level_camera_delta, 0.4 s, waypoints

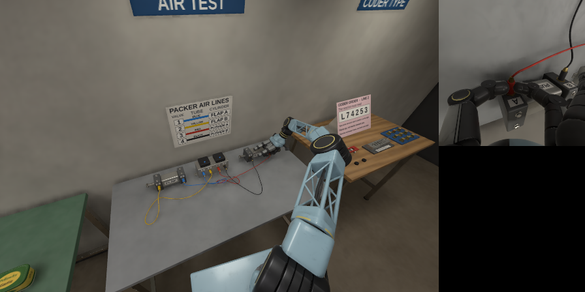R 369 870 919, -39 92 -4, -85 -37 -36, 6, tips 0 -17 157, 30 126 155, 0 12 160, -30 126 156. Base. Camera 915, 0 65 76, 100 0 0

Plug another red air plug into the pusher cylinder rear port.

R500499499500500500499t500499500i500500500r500500500 B500500500
